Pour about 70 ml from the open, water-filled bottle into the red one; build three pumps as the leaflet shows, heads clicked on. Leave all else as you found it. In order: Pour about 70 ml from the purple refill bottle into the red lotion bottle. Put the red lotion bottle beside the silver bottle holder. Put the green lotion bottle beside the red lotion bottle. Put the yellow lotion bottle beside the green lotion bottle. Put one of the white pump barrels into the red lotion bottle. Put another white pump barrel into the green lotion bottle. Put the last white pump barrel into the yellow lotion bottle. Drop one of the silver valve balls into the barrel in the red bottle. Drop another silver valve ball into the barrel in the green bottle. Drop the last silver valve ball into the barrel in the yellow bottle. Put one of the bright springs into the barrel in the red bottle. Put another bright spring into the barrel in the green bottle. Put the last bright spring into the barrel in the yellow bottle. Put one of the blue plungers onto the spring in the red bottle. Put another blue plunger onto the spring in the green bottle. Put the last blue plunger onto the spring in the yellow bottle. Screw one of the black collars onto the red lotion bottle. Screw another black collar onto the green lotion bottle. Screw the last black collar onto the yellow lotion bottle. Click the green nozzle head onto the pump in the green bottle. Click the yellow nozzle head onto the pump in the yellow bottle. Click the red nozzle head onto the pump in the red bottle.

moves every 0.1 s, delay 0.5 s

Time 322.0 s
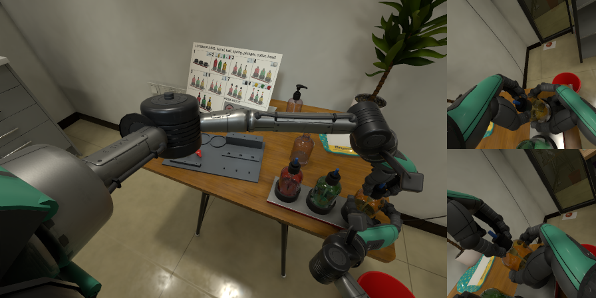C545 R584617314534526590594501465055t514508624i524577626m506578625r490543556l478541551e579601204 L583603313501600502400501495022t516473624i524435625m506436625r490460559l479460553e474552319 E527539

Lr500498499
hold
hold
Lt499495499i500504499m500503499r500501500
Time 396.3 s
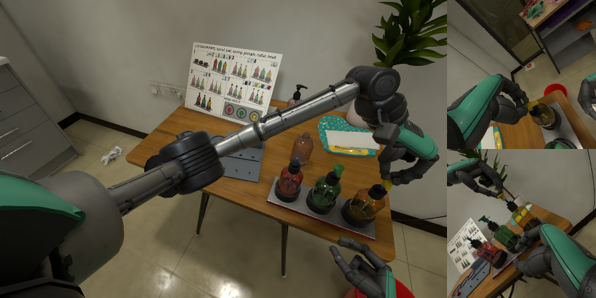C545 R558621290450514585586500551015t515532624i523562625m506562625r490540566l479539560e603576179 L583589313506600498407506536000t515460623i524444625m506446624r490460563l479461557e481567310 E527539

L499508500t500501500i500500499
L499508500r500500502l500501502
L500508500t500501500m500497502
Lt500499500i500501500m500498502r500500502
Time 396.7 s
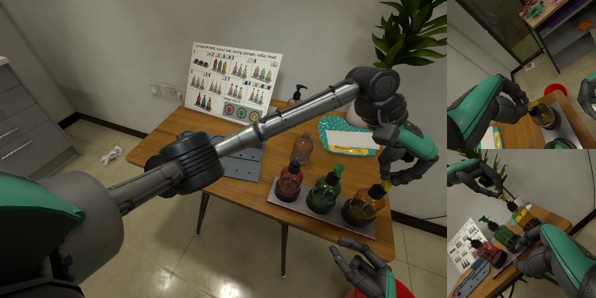C545 R558621290450514585586500551015t515532624i523562625m506562625r490540566l479539560e603576179 L583589313506600498407506536000t515460624i524444625m506447624r490459561l479460555e481567310 E527539

Lt501496499i500503500m500499501r500500499l501500500
Lt501495498r500499498l501499498
Lm500499501r500500497
Lt501496499m500498501r500500497l500500498
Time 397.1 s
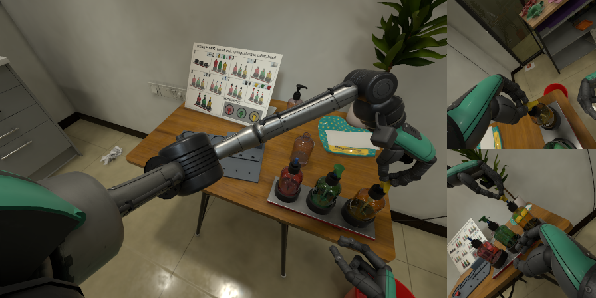C545 R558621290450514585586500551015t515532624i523562625m506562625r490540566l479539560e603576179 L583590314506600498407507536000t515461624i523444625m506447623r490459562l478460556e481568310 E527539

Li499502499r499499498l500500498
hold
Lt501497499m500498502
L500508500i500502499
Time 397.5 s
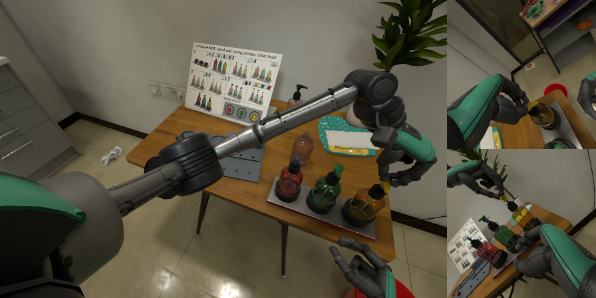C545 R558621290450514585586500551015t515532624i523562625m506562625r490540566l479539560e603576179 L583590313506600498407507536000t514461624i524444625m506448623r490459562l479461557e481568309 E527539

L500509500
L500510500t501496499
Lt502495499m500498502r500500499
Li499502500
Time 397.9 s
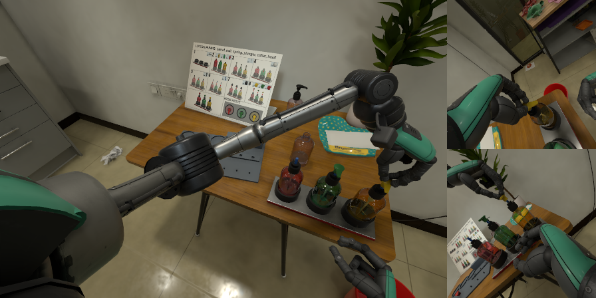C545 R558621290450514585586500551015t515532624i523562625m506562625r490540566l479539560e603576179 L583590313506600498407507536000t514460624i524444625m506448622r490458559l479460554e481568310 E527539

hold
L500509500l500499500
L500503500i500502499
L500495501t501497499i500501499
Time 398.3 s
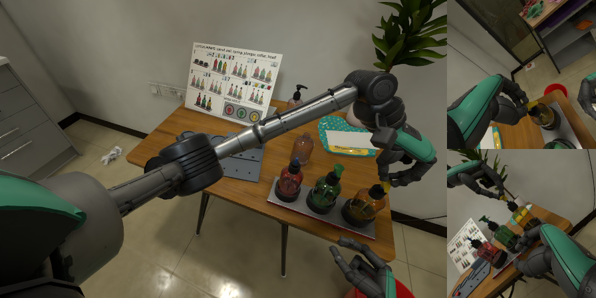C545 R558621290450514585586500551015t515532624i523562625m506562625r490540566l479539560e603576179 L584590313507600498407507536000t514461623i524444625m506448622r490458559l479460553e481568309 E527539

L500487501t501498499m501497502r500500501
L500482500t501500500l501501501
L496482501500499500500t500505501i500496501m500495501r500500502
L492486504500498500500t500512501i501490501m500489501r500500503l500500502
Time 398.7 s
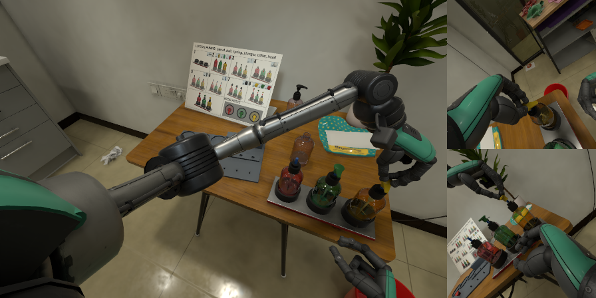C545 R558621290450514585586500551015t515532624i523562625m506562625r490540566l479539560e603576179 L584590313507600498407507536000t514461624i523444625m506449622r490458558l478459553e481568310 E527539

L484493509500497500500t500517501i500486501m500485501r500500504l501502503
L476500514500496500500i500488500m500488500l501502503
L466505520500495501500r500500502l501502503
L458505524500493501500t500503500r500500502l500500502e461508510
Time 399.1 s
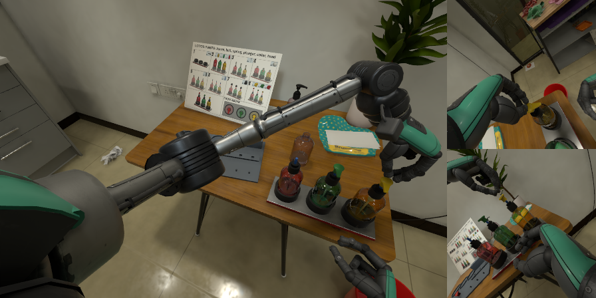C545 R558621290450514585586500551015t515532624i523562625m506562625r490540566l479539560e603576178 L583586313506600498407506536000t515459623i523445624m506446624r490458559l478459553e481566310 E527539

L454505526500492501500
L453505526499492501500r500501501l500499501
L454506527499492501500r500501501
L454506527500492501500
